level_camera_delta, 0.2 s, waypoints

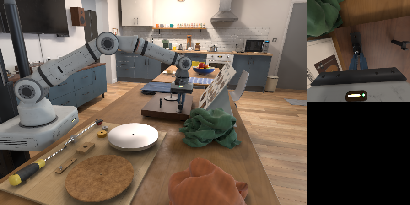R 151 339 942, 0 100 0, -95 0 31, 7. Base. Camera 401, 1 33 94, 100 -2 0

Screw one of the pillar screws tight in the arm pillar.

R499501500500503500493 B500500500
